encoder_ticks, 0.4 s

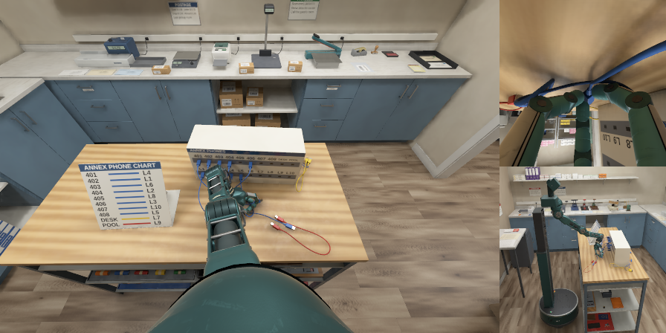R joints -15 44 27 -20 -105 43, 546 -18 23, 21 -67 -71, 92 -10 37, 11, tips 0 -7 152, 19 11 152, -10 6 152. Torso joints 815. Base. Head 0 50. Camera 107 0 805, 64 0 -77, 0 -100 0
1876,2551,2359,1825,852,2541,11,0,-7,152,19,11,152,-10,6,152,815,0,0,2048,2048,2617

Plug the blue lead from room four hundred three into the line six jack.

1876,2553,2354,1826,854,2542,18,0,-18,152,20,11,153,-10,6,152,815,0,0,2048,2049,2617
